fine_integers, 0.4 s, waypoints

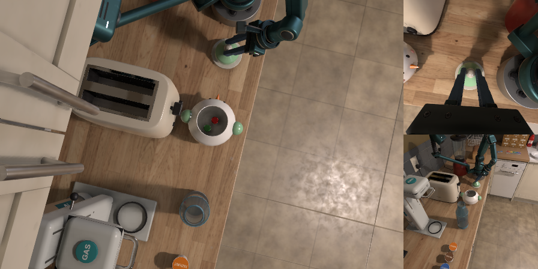R 122 -105 64, -35 -42 -84, -76 65 0, 23. Camera 355 -339 1019, -6 4 -100, 52 86 0
12227,-10461,6414,10861,-23636,3276,2324

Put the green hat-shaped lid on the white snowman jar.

12355,-10500,9099,12249,-23074,3682,1378
